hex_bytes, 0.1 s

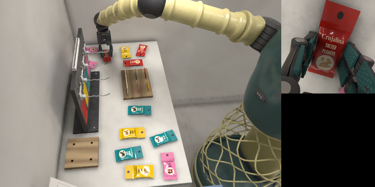R -214 922 1152, 0 100 0, -99 0 -16, 46. Base. Camera 951, 0 75 66, 100 0 0

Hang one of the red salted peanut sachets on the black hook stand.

8D37827517AF8A388E9A2800800800
